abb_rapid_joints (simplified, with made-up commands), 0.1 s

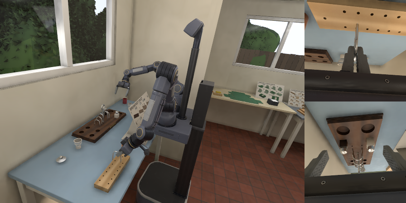R joints 14 59 28 62 -10 65 -88, 608 -93 184, -5 57 -82, -100 -8 0, 107. L joints 105 23 17 115 60 37 -140, 195 562 117, 61 5 -79, -8 100 0, 5. Torso joints 597. Base. Camera -174 1153 721, 31 -87 -37, -92 -38 11
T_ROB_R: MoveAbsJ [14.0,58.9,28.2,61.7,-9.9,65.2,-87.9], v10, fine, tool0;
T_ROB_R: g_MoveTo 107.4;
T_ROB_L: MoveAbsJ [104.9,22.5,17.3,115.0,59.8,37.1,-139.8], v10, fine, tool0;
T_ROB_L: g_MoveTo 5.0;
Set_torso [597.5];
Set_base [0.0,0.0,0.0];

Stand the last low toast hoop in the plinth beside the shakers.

T_ROB_L: MoveAbsJ [103.2,15.5,16.1,115.0,56.0,41.3,-131.7], v300, fine, tool0;
T_ROB_L: g_MoveTo 0.0;
Set_base [0.1,-0.1,0.0];
